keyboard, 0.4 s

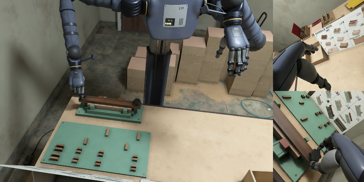R -266 795 901, 1 100 0, 22 0 -98, 23, tips 18 21 125, 15 73 126, 6 45 69, -10 42 62, -22 41 56. L 338 439 683, 0 100 0, -14 0 99, 96, tips 15 12 123, 21 -106 124, 4 -106 125, -13 -107 122, -28 -104 102. Base. Camera 902, 2 65 76, 100 -3 0

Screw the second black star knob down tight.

R> x7 thumb -22 8 0 index 21 -8 0
